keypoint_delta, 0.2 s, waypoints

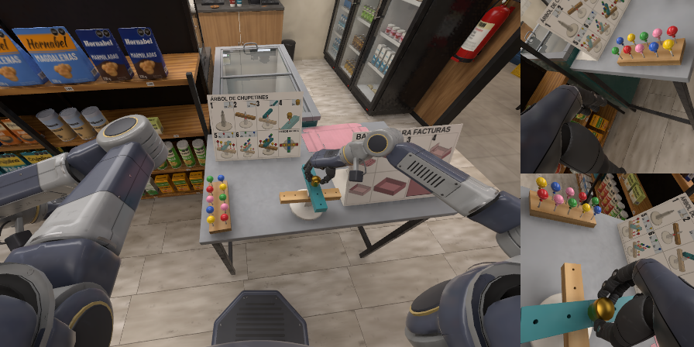R 191 521 379, 1 100 -1, -87 1 49, 24, tips 13 27 124, 24 66 125, 6 65 125, -10 41 60, -21 39 55. L -438 498 226, 0 100 -1, -55 -1 -83, 96, tips 15 12 123, 21 -106 124, 4 -106 125, -13 -107 122, -28 -104 102. Base. Head 0 52. Camera 1521, 0 79 61, 100 0 0

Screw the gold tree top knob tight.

R499501499481500498519499499t505520493i498488497m500491496r500500498l500500499 L500500500499501500499501500t500500500 B500500500
